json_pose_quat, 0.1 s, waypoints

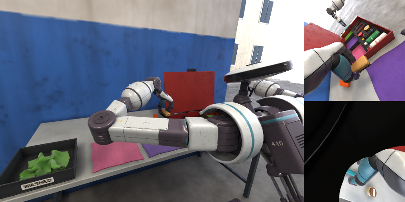R 603 -664 920, 0 -21 -98, 6 98 -21, 61, tips 21 17 153, 30 99 155, 6 99 155. L 626 167 991, 24 0 -97, 1 100 0, 33, tips 21 -30 153, 30 -83 155, 5 -83 155. Base. Camera -252 677 1361, 87 -40 -28, -41 -91 2
{"right": {"position": [0.603, -0.664, 0.920], "rotation": [0.002, 0.029, 0.994, -0.104], "gripper": 0.061, "thumb": [0.021, 0.017, 0.153], "index": [0.030, 0.099, 0.155], "middle": [0.006, 0.099, 0.155]}, "left": {"position": [0.626, 0.167, 0.991], "rotation": [0.123, 0.007, 0.992, 0.000], "gripper": 0.033, "thumb": [0.021, -0.030, 0.153], "index": [0.030, -0.083, 0.155], "middle": [0.005, -0.083, 0.155]}, "base": [0.000, 0.000, 0.000]}

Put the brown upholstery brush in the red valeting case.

{"right": {"position": [0.602, -0.664, 0.920], "gripper": 0.062}, "left": {"position": [0.609, 0.142, 0.990], "rotation": [0.122, 0.005, 0.992, 0.001], "gripper": 0.019, "thumb": [0.022, -0.045, 0.150], "index": [0.030, -0.073, 0.153], "middle": [0.006, -0.078, 0.153]}}
